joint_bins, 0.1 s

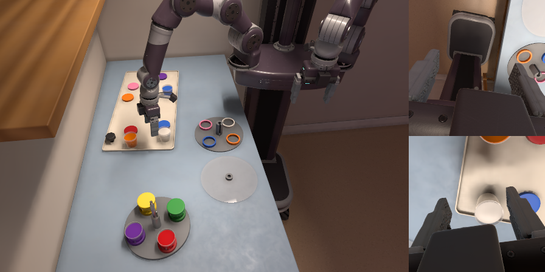R joints 61 38 20 97 0 18 4, 261 -554 109, 5 -8 -100, -90 -43 -1, 74. L joints -34 -1 31 95 0 56 34, 350 -7 323, 0 0 -100, 0 -100 0, 94. Torso joints 765. Base. Camera 1038 -337 853, -70 -1 -72, -1 100 0

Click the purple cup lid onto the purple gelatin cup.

139 125 130 132 125 126 134 201 128 128 128 128 128 128 128 255 128 128 128 128
